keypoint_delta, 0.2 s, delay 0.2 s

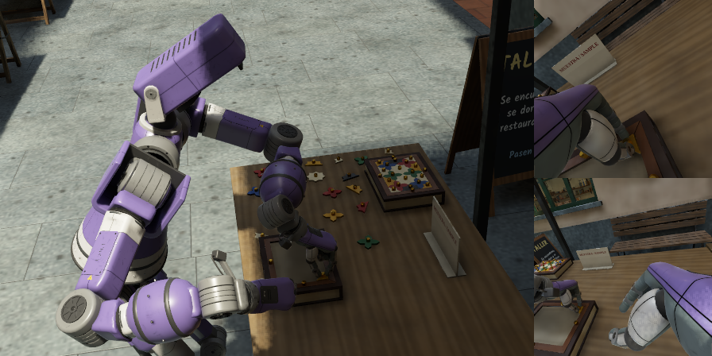R -59 923 1070, -2 70 71, 100 0 2, 15, tips 15 26 124, 15 68 125, 6 44 74, -10 40 66. L 50 1069 1303, -1 100 0, -98 -1 -19, 1, tips 16 -36 124, 16 -58 125, 6 -45 62, -10 -43 56. Base. Camera 1135, -4 51 86, 100 9 0

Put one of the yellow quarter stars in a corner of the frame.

R500500500505500500496500500t500500500i500500500m500500500r500500500 L501502499504500502495500500t501490497i502509497m500500500r500501500 B500500500
